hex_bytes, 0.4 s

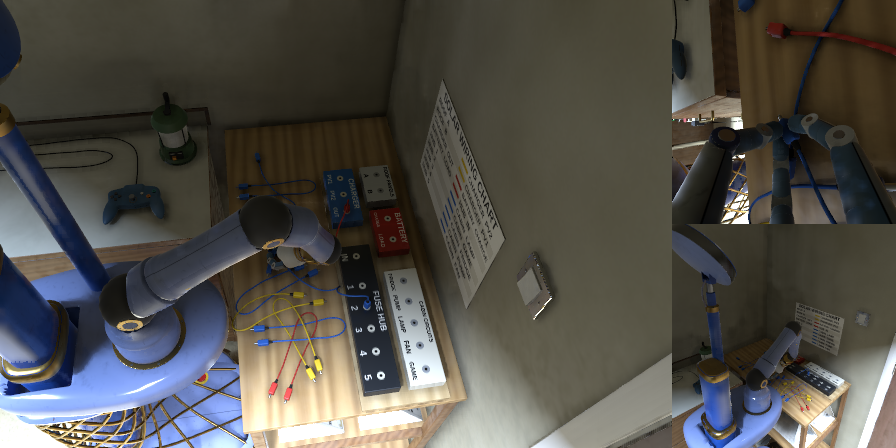R -116 1287 780, -55 73 41, 58 69 -43, 11, tips 0 -10 144, 15 5 148, -15 4 147. Base. Camera 2098, 3 83 56, 100 -4 0

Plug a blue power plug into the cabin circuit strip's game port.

7F9698681800800800B8C80073481C87A86C7F378386C7F2800800800
